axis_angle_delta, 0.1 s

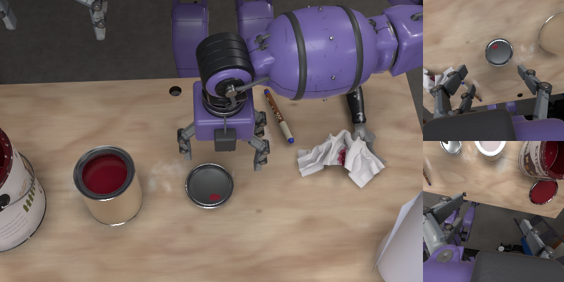R 392 -291 1153, 0 0 -100, 0 -100 0, 128. L 534 -36 970, 0 0 -100, 0 -100 0, 108. Camera 965 -70 1776, -49 2 -87, 4 100 0

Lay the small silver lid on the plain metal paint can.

right position: 0.0 0.0 0.0; rotation: 0.99 0.09 0.11 0.1
left position: 0.7 -1.3 -2.6; rotation: -0.53 -0.83 0.18 0.3
